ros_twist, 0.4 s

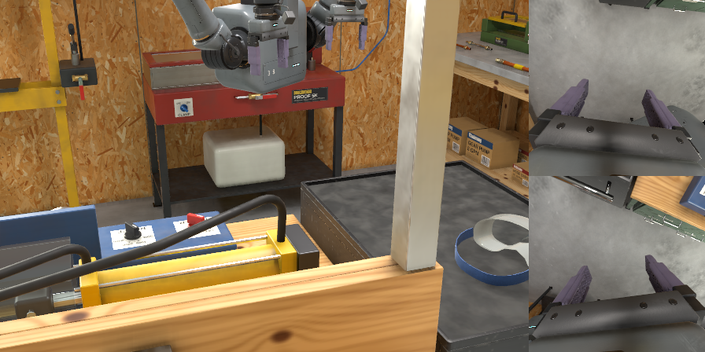R 352 -401 1223, 3 1 -100, -6 -100 -1, 94. L 320 6 1210, 0 -6 -100, -64 -76 4, 94. Base. Camera 1383 -1658 1581, -60 71 -38, 77 64 -2

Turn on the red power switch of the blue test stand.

right_twist: {linear: {x: 0.000, y: 0.000, z: 0.000}, angular: {x: 0.00, y: 0.00, z: 0.00}}
right_gripper: {position: 0.094}
left_twist: {linear: {x: 0.000, y: 0.000, z: 0.000}, angular: {x: 0.00, y: 0.00, z: 0.00}}
left_gripper: {position: 0.094}
cmd_vel: {linear: {x: 0.047, y: -0.144}, angular: {z: 0.400}}
